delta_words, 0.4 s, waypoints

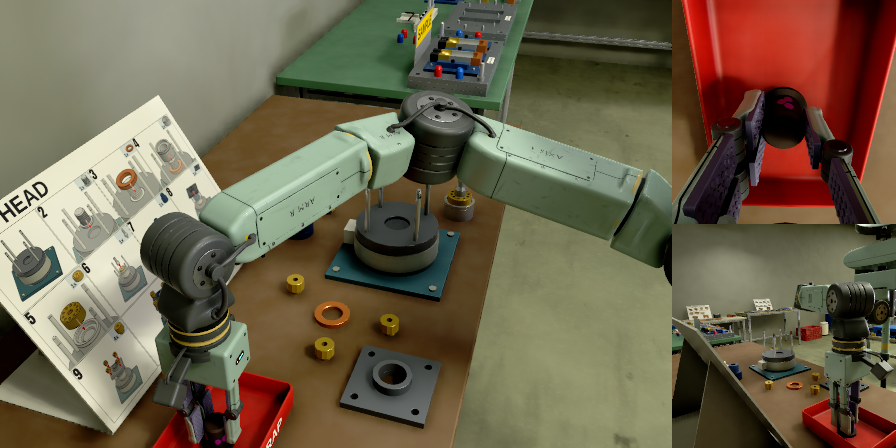R -146 605 495, 0 100 0, 95 0 -31, 28. Base. Camera 643, 0 55 84, 100 1 0

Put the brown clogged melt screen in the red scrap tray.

R down 2 tipaway 0 open 11 B500500500
